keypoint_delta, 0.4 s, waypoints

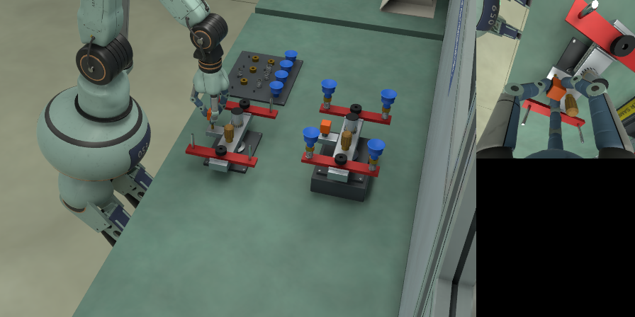R -80 1113 1436, -1 100 0, 95 1 -31, 20, tips 0 -16 145, 17 9 146, -17 9 146. Base. Camera 1230, -1 66 75, 100 1 0

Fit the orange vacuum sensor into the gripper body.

R499502500516499496488499505t500517490i472488483m527488483
